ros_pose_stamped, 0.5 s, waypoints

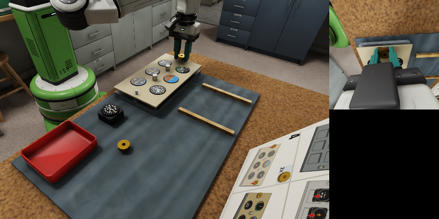R 749 -16 66, -1 0 -100, 100 5 -1, 28. Camera 1037 -670 421, -35 66 -66, 87 50 4
pose: {position: {x: 0.7493, y: -0.0163, z: 0.0657}, orientation: {x: -0.688, y: -0.725, z: 0.002, w: 0.003}}
gripper: {position: 0.0283}

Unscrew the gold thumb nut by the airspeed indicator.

pose: {position: {x: 0.7484, y: -0.0159, z: 0.0664}, orientation: {x: -0.230, y: -0.973, z: 0.002, w: 0.001}}
gripper: {position: 0.0209}
